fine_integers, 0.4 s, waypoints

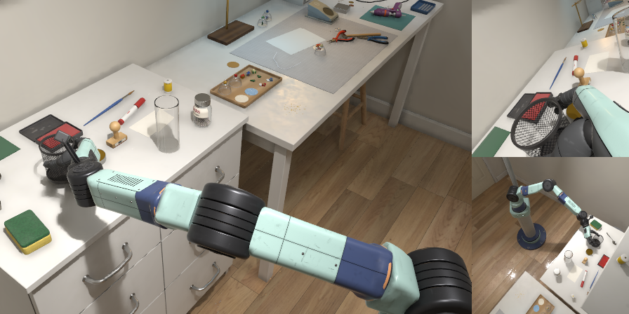R 569 679 887, 51 73 -45, 82 -58 0, 76, tips 15 4 125, 23 97 127, 7 92 125, -10 43 56, -22 41 51. Camera -394 440 1662, 75 -15 -64, -16 -99 5
56933,67866,88712,-20682,-10735,-12699,7566,1510,409,12475,2350,9702,12698,659,9247,12514,-1048,4257,5635,-2174,4147,5126

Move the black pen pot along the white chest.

56031,65200,91147,-20697,-10714,-12717,6074,1504,1577,12462,2349,9585,12730,657,8268,12419,-1023,4244,5629,-2127,4147,5114
